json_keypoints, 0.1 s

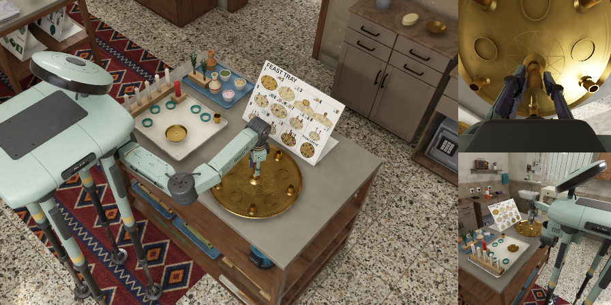R 590 -394 882, 0 0 -100, -56 -83 0, 34. Base. Camera -315 -1086 2377, 46 43 -78, 69 -73 1
{"arm": {"points": [589.6, -394.5, 1002.2, 605.0, -372.2, 882.3, 575.1, -416.8, 882.2]}, "base": [0.0, 0.0, 0.000]}

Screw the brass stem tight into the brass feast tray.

{"arm": {"points": [590.2, -393.9, 1002.2, 598.3, -368.0, 882.3, 583.1, -419.5, 882.2]}, "base": [0.0, -0.1, 0.000]}
